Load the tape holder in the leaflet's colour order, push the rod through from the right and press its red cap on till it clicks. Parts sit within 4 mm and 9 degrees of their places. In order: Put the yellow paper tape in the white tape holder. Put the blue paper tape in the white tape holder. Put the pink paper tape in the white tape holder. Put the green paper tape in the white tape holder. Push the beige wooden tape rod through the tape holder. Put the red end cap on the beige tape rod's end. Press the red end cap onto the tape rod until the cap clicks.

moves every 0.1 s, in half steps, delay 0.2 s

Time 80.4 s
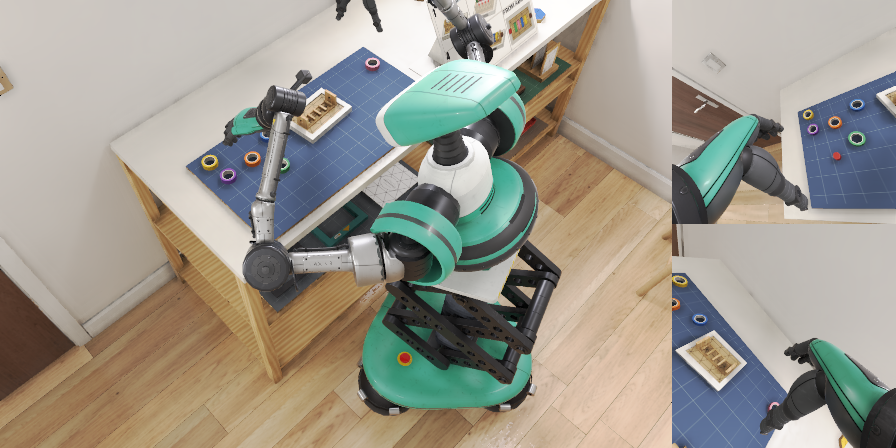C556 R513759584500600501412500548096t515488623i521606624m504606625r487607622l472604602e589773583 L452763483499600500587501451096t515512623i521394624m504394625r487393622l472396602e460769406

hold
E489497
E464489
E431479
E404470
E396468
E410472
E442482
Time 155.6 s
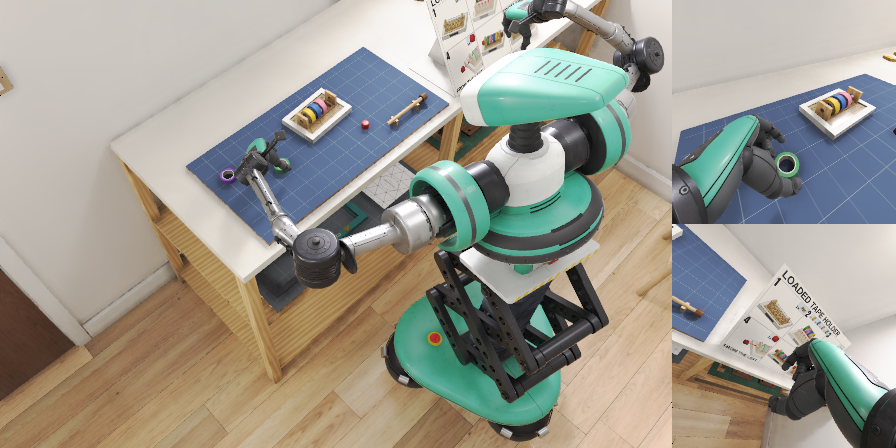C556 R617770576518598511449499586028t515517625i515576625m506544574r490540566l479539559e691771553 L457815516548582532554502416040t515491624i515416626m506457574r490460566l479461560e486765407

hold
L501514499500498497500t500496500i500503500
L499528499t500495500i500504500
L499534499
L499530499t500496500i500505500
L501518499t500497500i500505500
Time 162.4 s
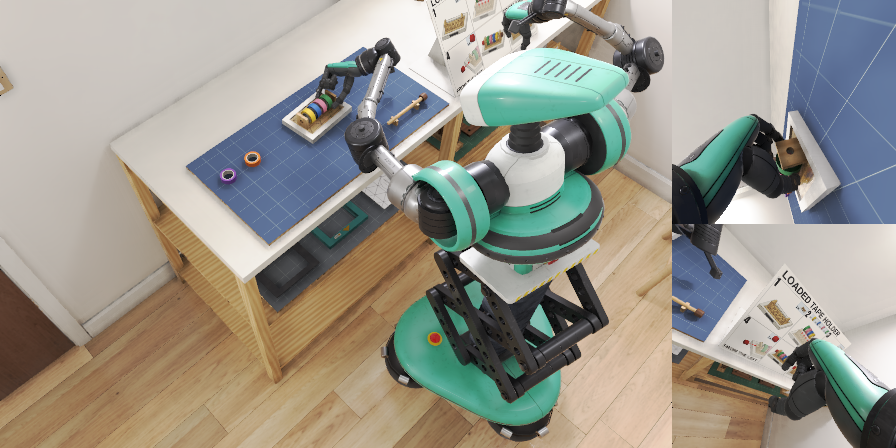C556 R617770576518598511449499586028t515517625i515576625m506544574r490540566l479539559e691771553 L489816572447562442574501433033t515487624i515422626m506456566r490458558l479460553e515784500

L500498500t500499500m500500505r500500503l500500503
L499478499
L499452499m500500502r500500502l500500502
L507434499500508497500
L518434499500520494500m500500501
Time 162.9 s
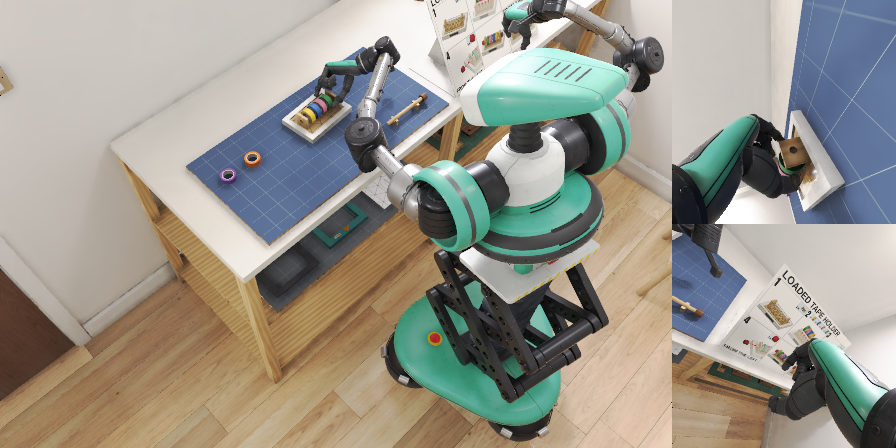C556 R617770576518598511449499586028t515517625i515576625m506544574r490540566l479539559e691771553 L489812572447561442574501433033t515486624i515420626m506457573r490458563l478460558e515782500

L530450499500530492500r500501501l501500501
L535470499500534489500
L538484499499538487500r500501501
L535486499499538487500r500501501e468498473
L534486497499538487500
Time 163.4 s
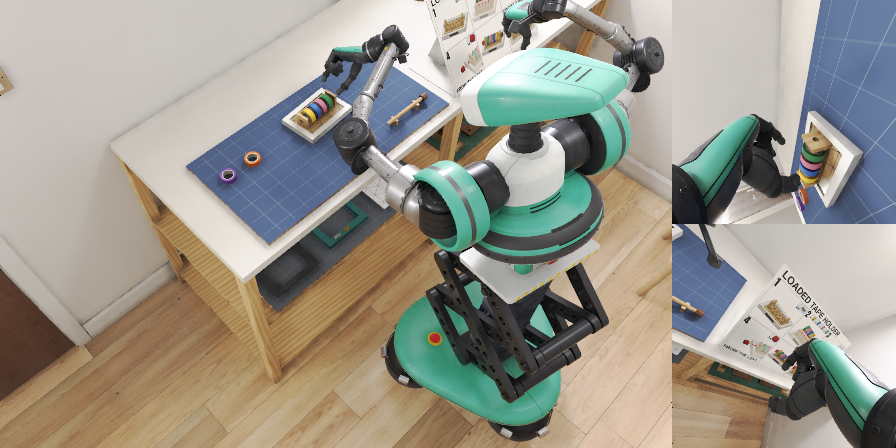C556 R617770576518598511449499586028t515517625i515576625m506544574r490540566l479539559e691771553 L496801572439566457554495416033t515486624i515420626m506457574r490459565l479461559e507780495

L533486499501538487500
L534490500501538487500
L535488499500536486500
L535490499499538487500
L534490500499538487500
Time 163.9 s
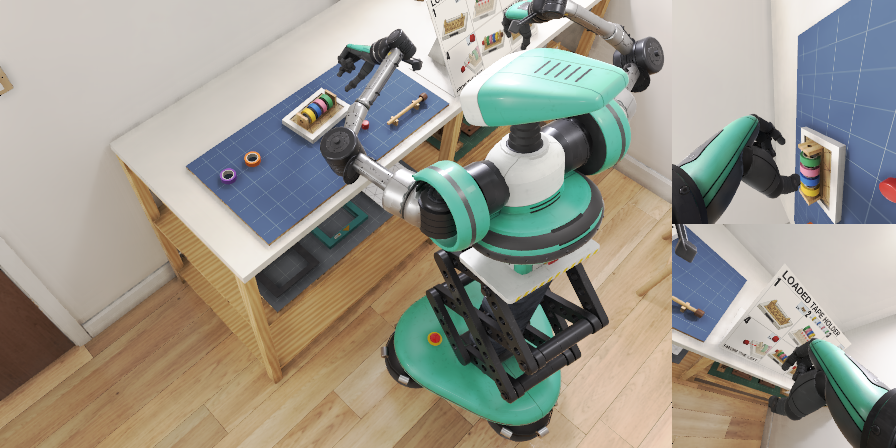C556 R617770576518598511449499586028t515517625i515576625m506544574r490540566l479539559e691771553 L505798572435573478522491403033t515486624i515420626m506457574r490460566l479460559e500781489

L534492500497538489500
L534492500497538489500
L535494502494538489500
L534496500494538489500
L534494500494538489500
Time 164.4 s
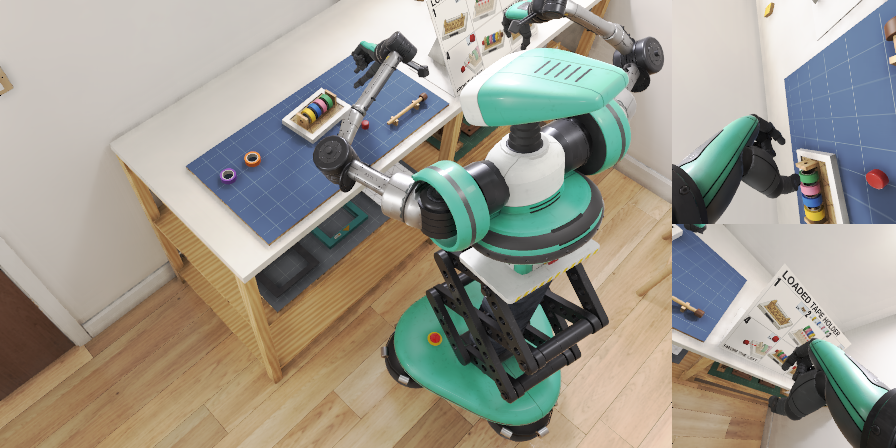C556 R617770576518598511449499586028t515517625i515576625m506544574r490540566l479539559e691771553 L514797573438579498487487402033t515486624i515420626m506457574r490460566l479460559e496782484

L534496500494538489500e493498490
L534496500493538490500
L533498499492538491500
L531500500492538491500
L533502502492538491500
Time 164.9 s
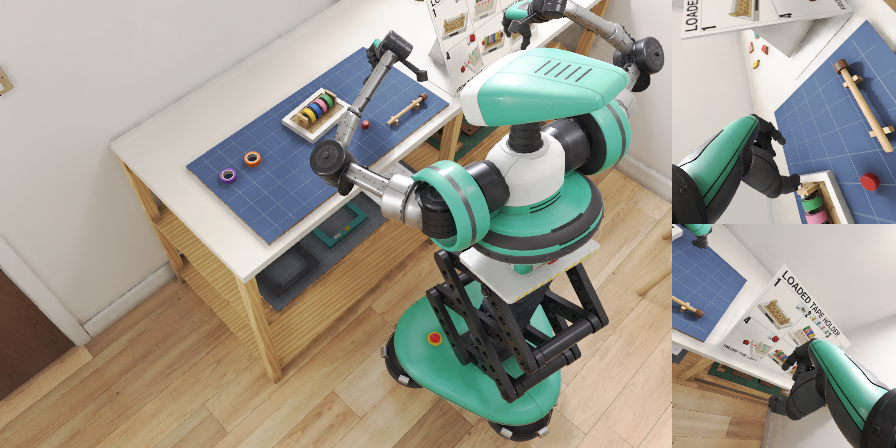C556 R617770576518598511449499586028t515517625i515576625m506544574r490540566l479539559e691770553 L524796573448584514451484415033t515486624i515420626m506457574r490460566l479460559e495783482

L534504503490538493500
L534504503490538493500
L533504502489538494500
L533504502489538494500
L533504502489538494500
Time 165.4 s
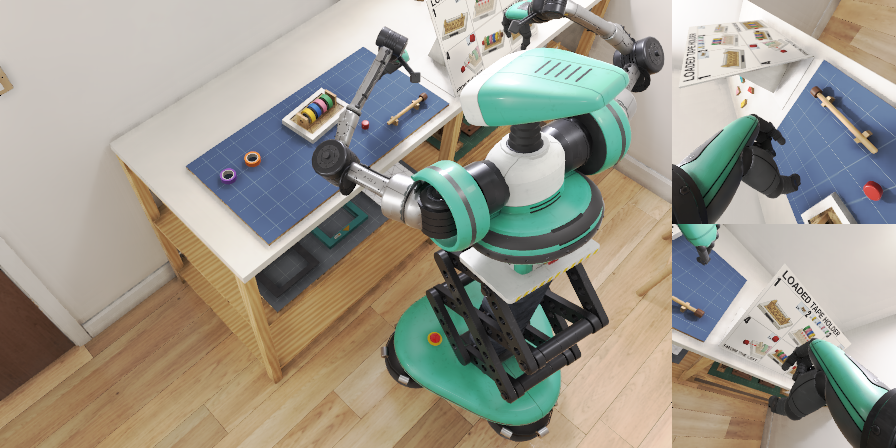C556 R617770576518598511449499586028t515517625i515576625m506544574r490540566l479539559e691770553 L532797574458588521426480435033t515486624i515420626m506457574r490460566l479460559e497784484

L534506503489538494500
L534506503489538497500
L534508503489540497500
L533508502487540499500
L530510502489538500500
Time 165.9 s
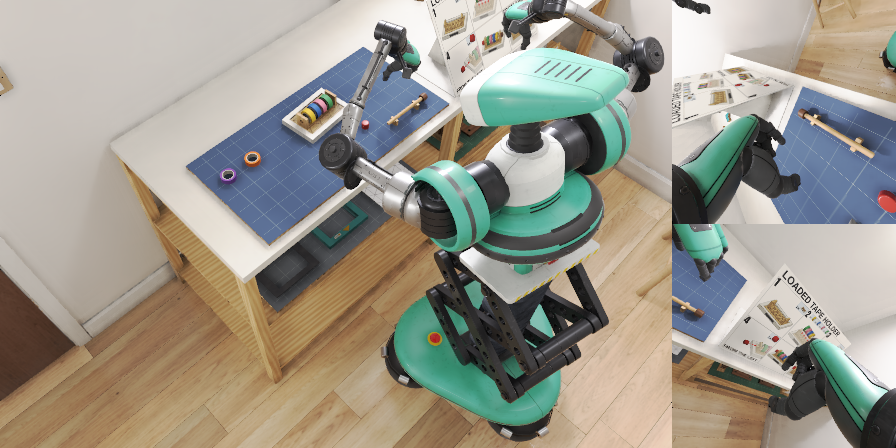C556 R617770576518598511449499586028t515517625i515576625m506544574r490540566l479539559e691770553 L541799574469592525408478466033t515486624i515420626m506457574r490460566l479460559e502783490

L528510503489538500500
L525512503489538500500
L525514503487538501500
L525516503489538503500
L527516502489538503500e528476526
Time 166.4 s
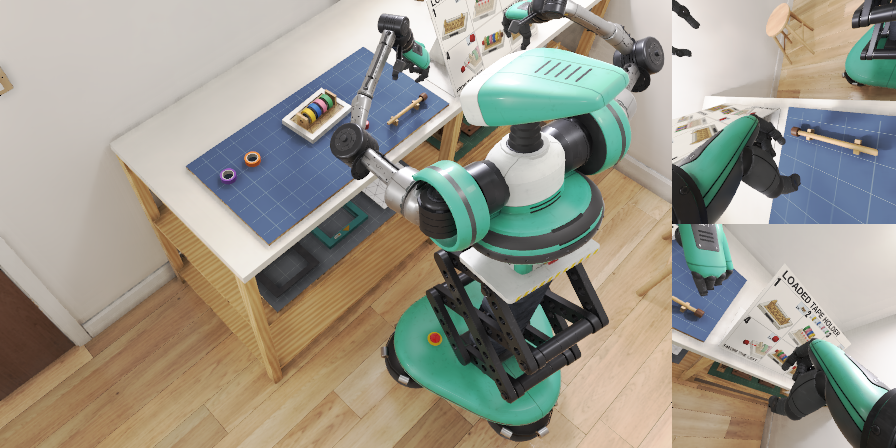C556 R617770576518598512449499586028t515517625i515576625m506544574r490540566l479539559e691770553 L548802575477594524403476502033t515486624i515420626m506457574r490460566l479460559e509781497

L525516503489538503500e527470521
L523516503490538504500e532472524
L524518502490538504500e535474524
L523518500489538506500e539474523
L521518502489538506500e545476526
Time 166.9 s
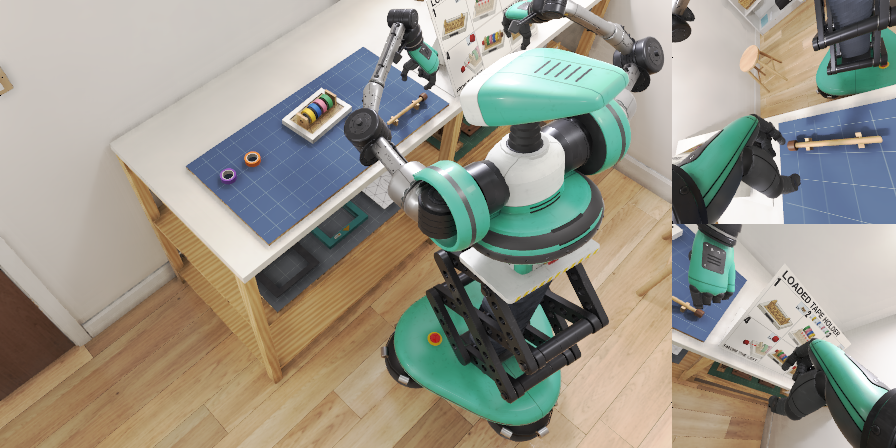C556 R617770576518598512449499586028t515517625i515576625m506544574r490540566l479539559e691770553 L555807575482596522411475537033t515486624i515420626m506457574r490460566l479460559e518775503

L523518503490538504500e548474523
L521520502491538506500e548472523
L518518502493532507500e545474517
L514516500494524506500e538480513
L507508501496516504500e527488507
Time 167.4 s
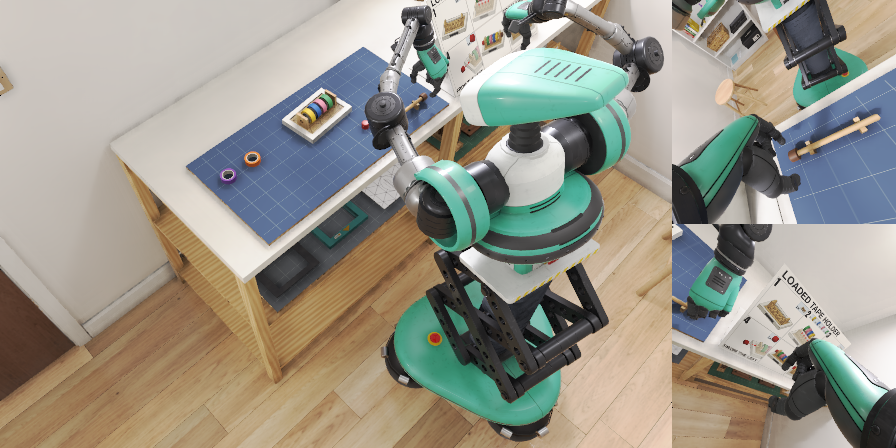C556 R617770576518598511449499586028t515517625i515576625m506544574r490540566l479539559e691771553 L560812576484597520429475566033t515486624i515420626m506457574r490460566l479460559e530769508

Le513494501
hold
hold
L500514497t500499500i501502500
L501528499t500495500i501506500e496504499
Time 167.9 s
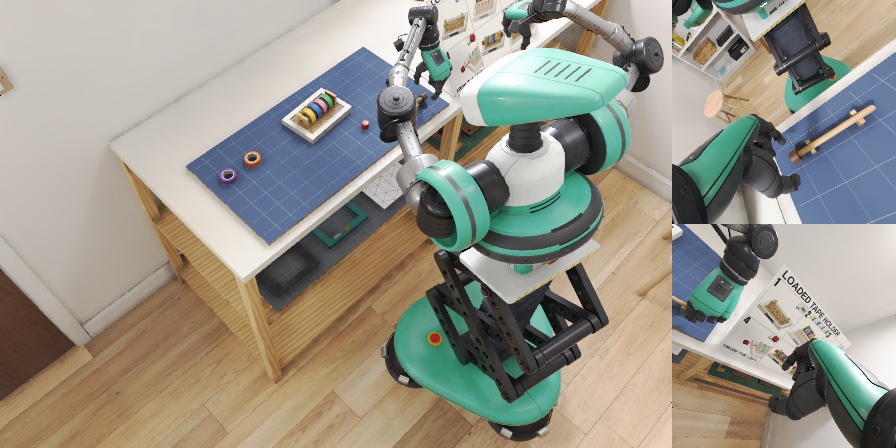C556 R617770576518598511449499586028t515517625i515576625m506544574r490540566l479539559e691771553 L561813576483597519434475571033t515486624i515420626m506457574r490460566l479460559e533767509

L500532500e494504497
L500526500t500495500i500505500e496506499
L501518499t499500500e497508500
L500508500t500495500i500507499m500500499r500500499l500500499e501504499
L500500500501500499500t500499500i500501500m500499500r500500501l500501500
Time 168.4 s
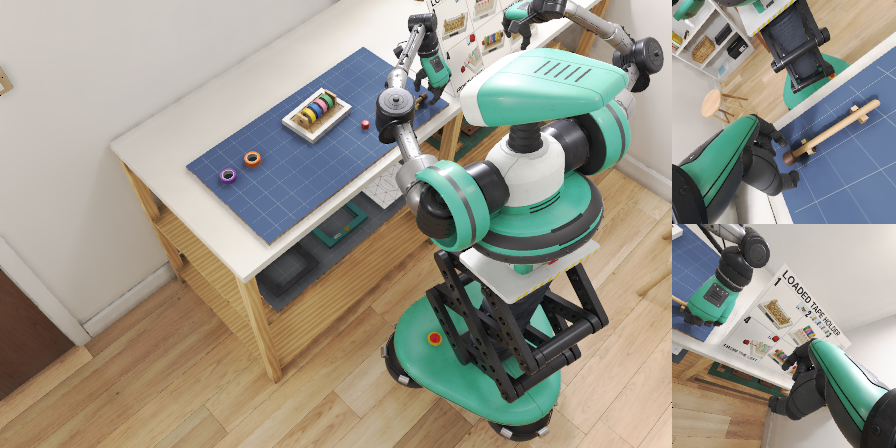C556 R617770576518598511449499586028t515517625i515576625m506544574r490540566l479539559e691771553 L561820576483597519434475571025t515481624i515426626m506457574r490460566l479460559e532769509

Lt500497499i500503499m500499500r500500501
L500500500t499500500i500498500m500500501l500500501
hold
Lt500501500i499498500
Lt500498500i499502500
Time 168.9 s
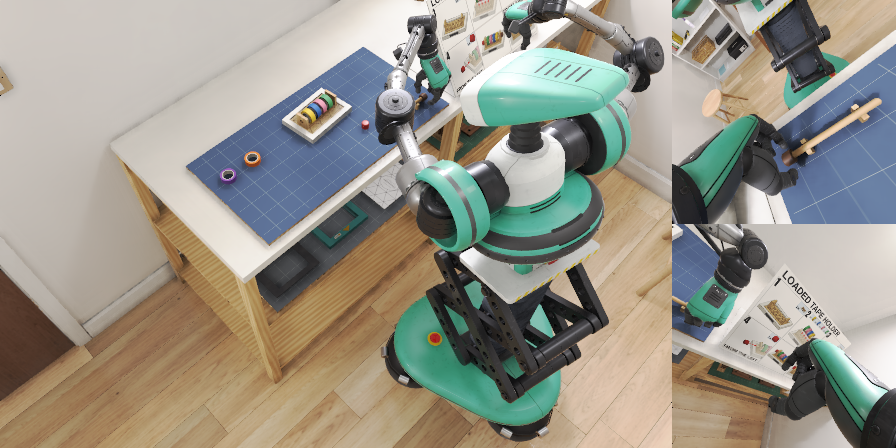C556 R617770576518598511449499586028t515517625i515576625m506544574r490540566l479539559e691770553 L561820576484597519434475571022t515479624i516428625m506456574r490460566l479461560e532769509

L500500500t500495500i499504500
L500500503i500504500
L500500503499498501500t500496500i500505500
Lt500496500i500505500
L500500500500500500500i500505500
Lt500496500i500505500
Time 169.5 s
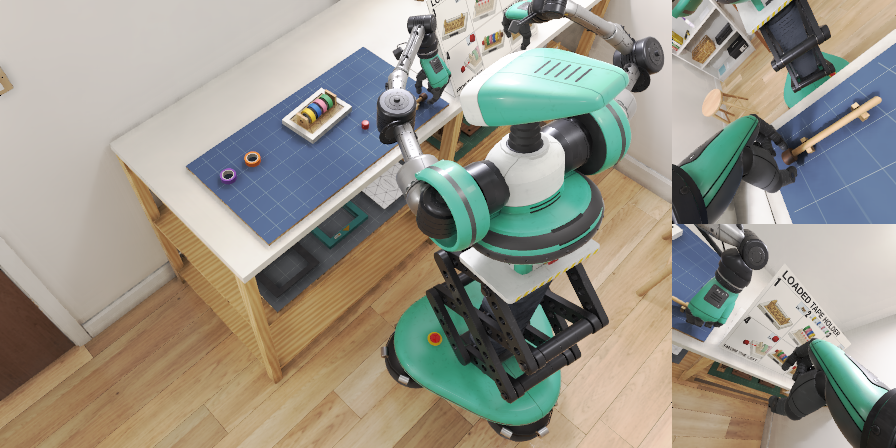C556 R617770576518598511449499586028t515517625i515576625m506544574r490540566l479539559e691770553 L561820576483597519434475570015t515474624i515433625m506457574r490460566l479461560e534769509

Lt500496500i500505500
Lt500496500i500505500
Lt501496499i501505499m500500499r500500499l500500499
Lt501491497i502510496m500500497r500500497l500500497
L499494499500498500500t501486496i502514495l501500497
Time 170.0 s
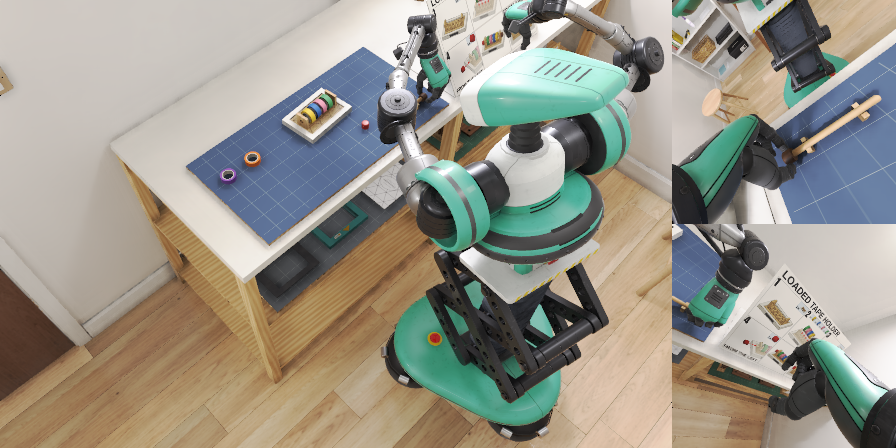C556 R617770576518598511449499586028t515517625i515576625m506544574r490540566l479539559e691770553 L561820576483597519434475571009t515471625i515437626m506457574r490460566l479461560e533769509

L499474499500492500500m500500497r500500497
L494452497499486499500t501486496i502513496m500500497r500500497l501499497
L477448489499476499500m500500497r500500497
L461460480499466499500m500500497r500500497l500500498
L448470473497460497500m500500497r500500497l500500498
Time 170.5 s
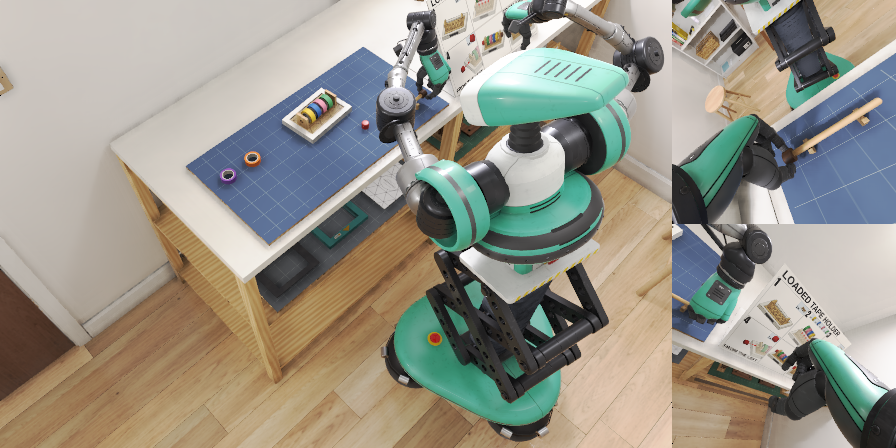C556 R617770576518598511449499586028t515517625i515576625m506544574r490540566l479539559e691770553 L560814576483597517429476566008t515470624i515439625m506456570r490460562l479460556e530766508

L445474470497460497500e425490461
L445476470499462496500m500500497r500499497l500499498
L448472470499462496500
L448468473497460497500m500500497l500499498
L448462476497460497500m500499498r499499499
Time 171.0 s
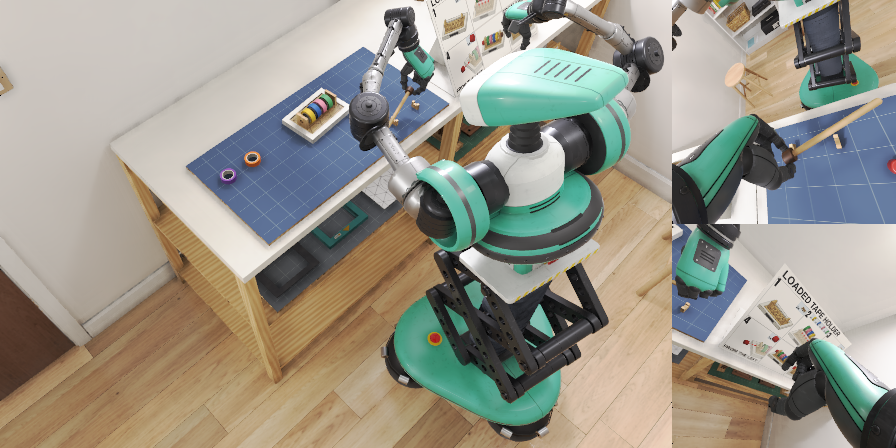C556 R617770576518598511449499586028t515517625i515576625m506544574r490540566l479539559e691771553 L546806568480598509409478535008t515470624i515439625m506456565r490459557l479459552e511764499

L451454476499460496500
L453444476499462496500e461476457
L458434477500462497500m500500499r500498499l500499500e466468460
L459430479500462497500e472470463
L458444477500460497500e469482457
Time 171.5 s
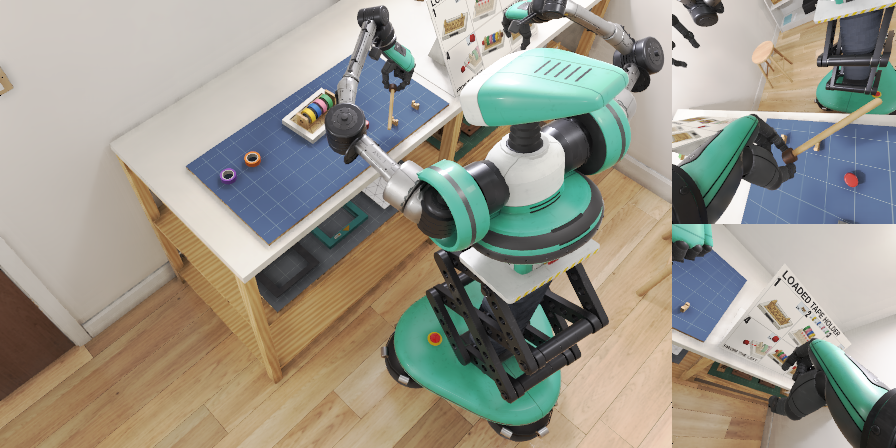C556 R617770576518598511449499586028t515517625i515576625m506544574r490540566l479539559e691770553 L533793562481598501402481502008t515470624i515439625m506455563r490458556l478458551e500759488

L452460477500460497500e469486457
L448486473500460497500e464498446
L444502471500462497500
L438520468500462497500
L435534466501462496500
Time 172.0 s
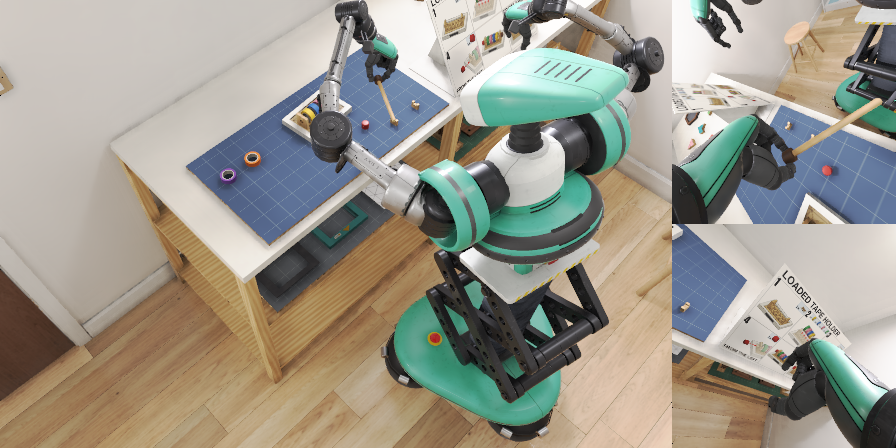C556 R617770576518598511449499586028t515517625i515576625m506544574r490540566l479539559e691771553 L521785556485599495407484467008t515470624i515439625m506455562r490457556l478458551e491757476

L434542464501460496500
L432544466500460497500
L434538467500462497500e478514435
R497500497 L437534467501462496500e482510433
R480508491503498497500e486492508 L438528466503462497500
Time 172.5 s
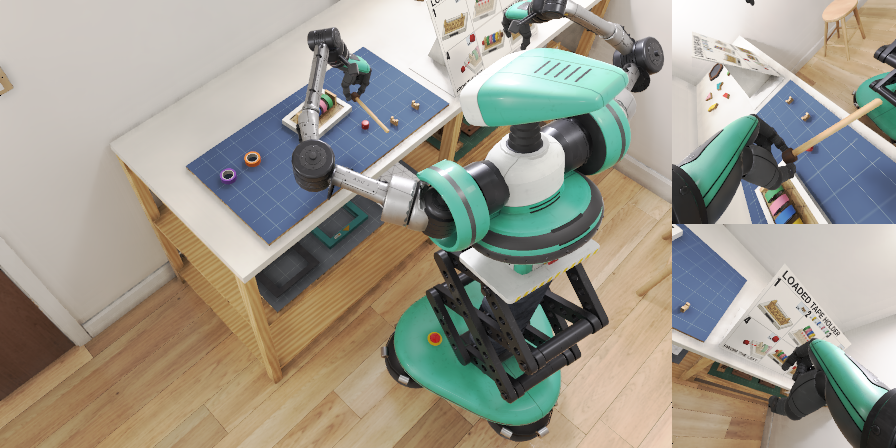C556 R617770576518598511449499586028t515517625i515576625m506544574r490540566l479539559e691771553 L505794549490599491421486440008t515470624i515439625m506455562r490457556l478458551e482763460

R458520486507494493500e473490518 L438524466501460499500
R432532480510490490500e455484528 L437522467501460499500
R414536475511488489500e438472534 L437516470504460499500
R405540473511486489500e428464532 L438512468504462499500
R405540473511486489500e423458528 L439510467503462500500
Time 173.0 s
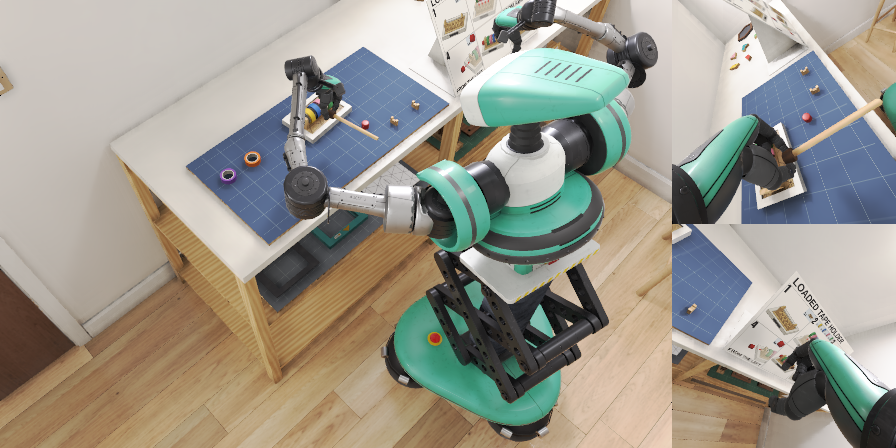C556 R607775574522596517445498584028t515517625i515576625m506544574r490540566l479539559e682767559 L489801541495599490447489416008t515470624i515439625m506455562r490457556l478458551e479766444

R408540473513486490500e419454521 L442504467501462499500
R408540473514486489500e414448515 L442502467503460500500
R405540470514486489500e407442508 L441500469503460500500
R405540470513486490500e400450501 L439500467504460499500
R407542471513486490500e395484502 L441500469504462499500
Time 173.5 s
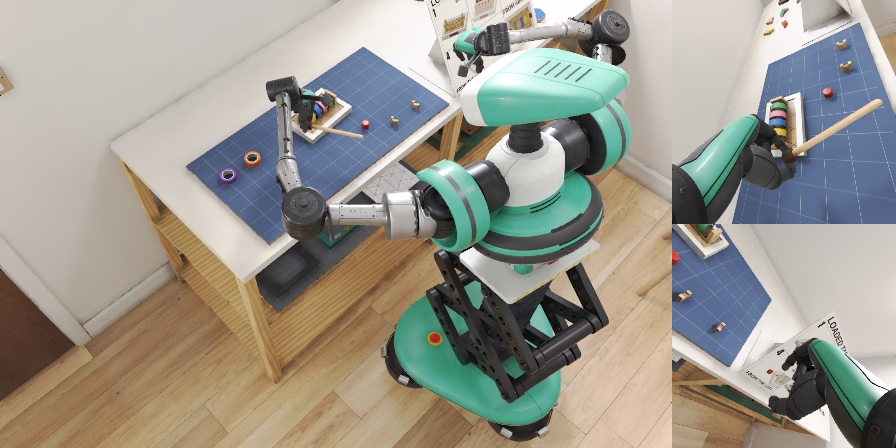C556 R583785568530590530435496576028t515517625i515576625m506544574r490540566l479539559e660754564 L474803533499600492479492403008t515470624i515439625m506455562r490457556l478458551e479766432

R410544471511486489500 L445502470503462500500
R411544473511486489500 L448504473503460500500
R410540477513486490500 L449504474503460500500
R408540475513484490500 L452506471503460500500
R407540474513484490500 L455510471503462500500
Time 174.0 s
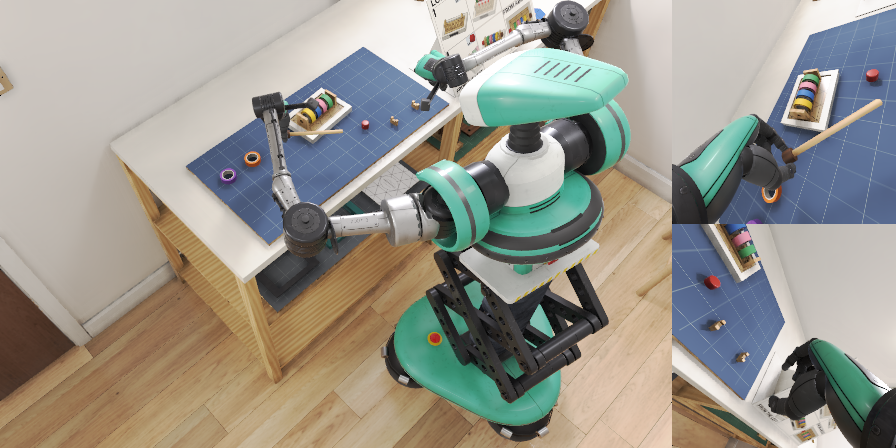C556 R557797562536582545426496567028t515517625i515576625m506544574r490540566l479539559e633752563 L458804526503600496517496402008t515470624i515439625m506455562r490457556l478458551e480768424

R408542473511486489500 L459514476503462500500
R410542471511486489500 L461516480503460500500
R410542471511486489500 L466522483503460503500
R411540473513486490500e418540451 L472526483503462503500
R417538475511486492500e432560457 L476530484503462503500
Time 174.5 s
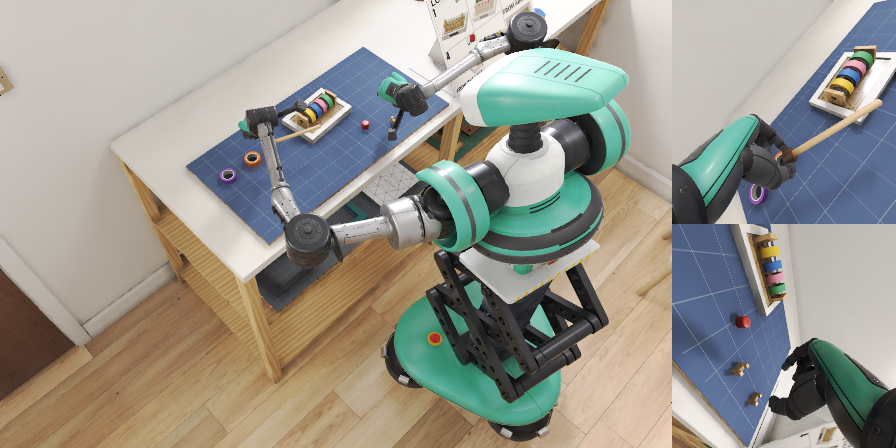C556 R536806557539573557418498558028t515517625i515576625m506544574r490540566l479539559e608755554 L448807521504600500547498412008t515470624i515439625m506455562r490457556l478458551e481769419

R427536480509488492500e445568461 L480532491503464503500
R444528485506490494500e461558469 L494530503501470501500
R460520488504492496500e475546477 L506526511500480500500
R480510494e489526489 L508512511501490501500
hold
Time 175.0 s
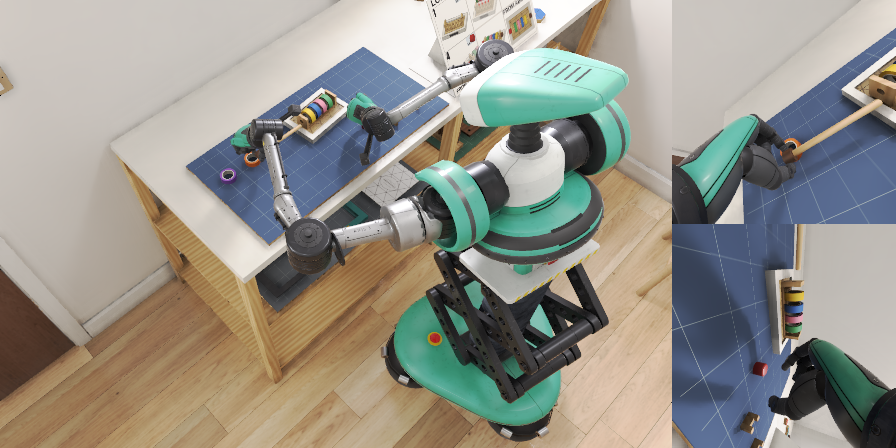C556 R517814552538564566413501550028t515517625i515576625m506544574r490540566l479539559e595769545 L443815519502600503571500430008t515470624i515439625m506455562r490457556l478458551e482770418

R500500500
hold
hold
hold
R504514499t500502500i500499500
R506528500500500503500t500507499i500494499m500500499r500500499l500500499
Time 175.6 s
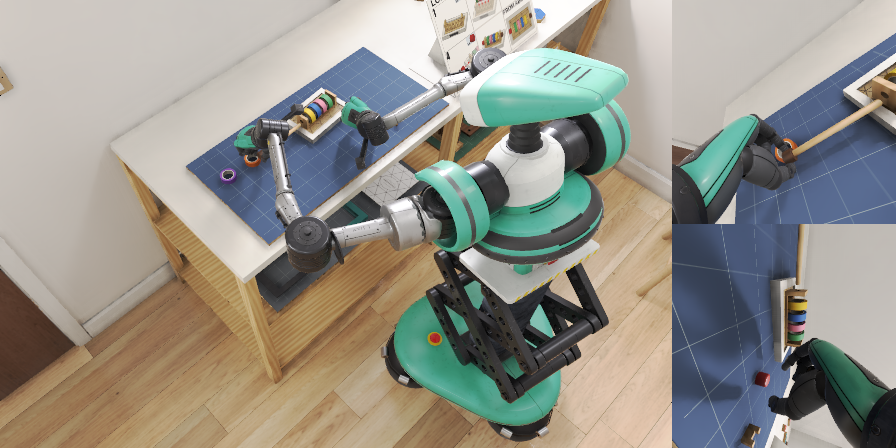C556 R515815552538564567412501548028t515517625i515576625m506544574r490540566l479539559e594770544 L444816520502600503573501432008t515470624i515439625m506455562r490457556l478458551e481770419

R506532500t500503500i500498500m500500501r500500501l501500500e504522504
R504526501t500504500i500497500m499500500r500500501e504526501
R503518500t501508499i501493499m500500498r500500499l500500499e503524500
Rt500499500i500500501m500500501r499500500l500500501e501518499
R500502500i500502500m500500501r500500501
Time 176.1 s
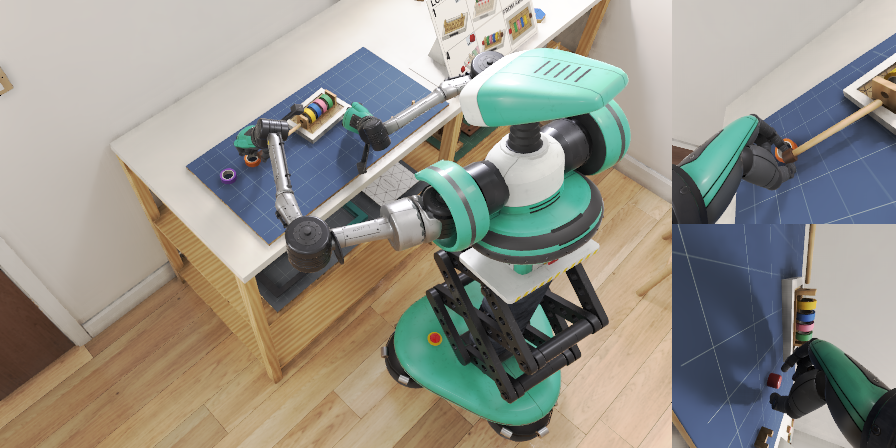C556 R516821552537564567412500548021t515522624i515572625m506544574r490540566l479539559e595775545 L444816520502600503573501432008t515470624i515439625m506455562r490457556l478458551e481770419

Rr500500501l500500501
R500500500t500498500
hold
Rt500504500i499499500
R499500499t500505500i499497500
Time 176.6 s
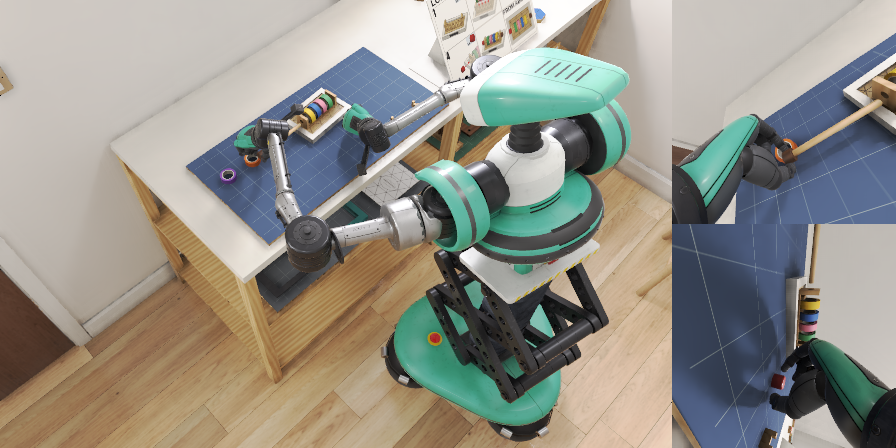C556 R516822552537564567412500548022t515521624i515573625m506544574r490540566l479539560e595776545 L444816520502600503573501432008t515470624i515439625m506455562r490457556l478458551e481770419

R497500497501500499500t500505500
Rt500504500i500496500
Rt500504500i500496500
Rt500504500 Lt502486496
Rt500504500i500496500
Rt500504500i500496500
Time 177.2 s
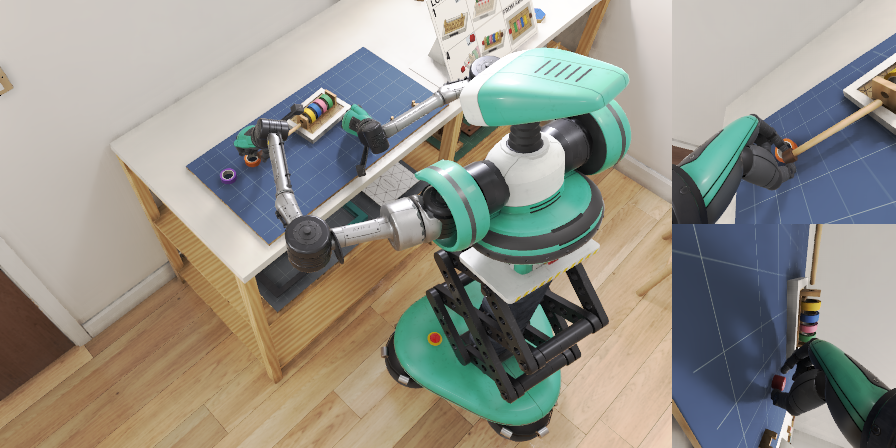C556 R515822552537564568413500548013t515528624i515568625m506544574r490540566l479539560e594776544 L444816520502600503573501432008t515470624i515439625m506455562r490457556l478458551e481770419

Rt500504500i500496500
Rt500501500i500498500
Rt500504499i501496499r500500499l500500499
Rt501509497i502490497m500500497r500500497l501500497
Rt501514496i502486496
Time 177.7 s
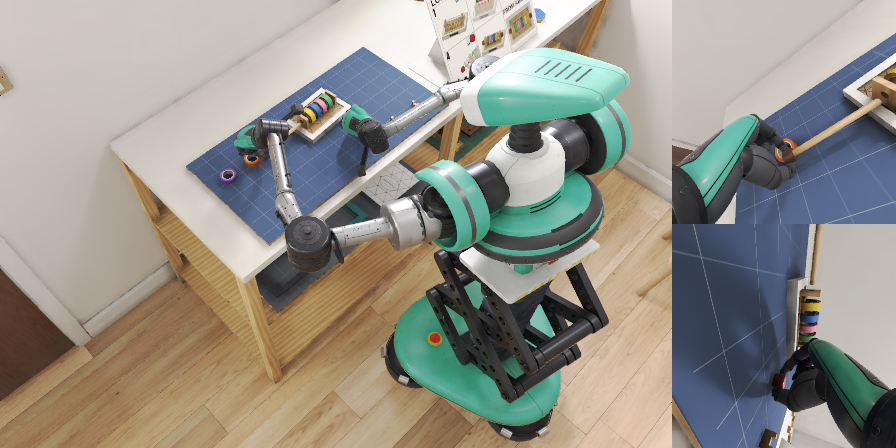C556 R515822552537564568412500548008t515531625i515566625m506544574r490540566l478539560e594776544 L444816520502600503573501432008t515470624i515439625m506455562r490457556l478458551e481770419

Rt501513496m500500497r500500497l501501497
Rt501513496m500500497r500500497l501500497
Rt501511496i501490497m500500497r500500497l501500498
Rt501507498i501494498m500500497r500500497l500500498
Rt501505499i501496499m500500497r500500497l500500498
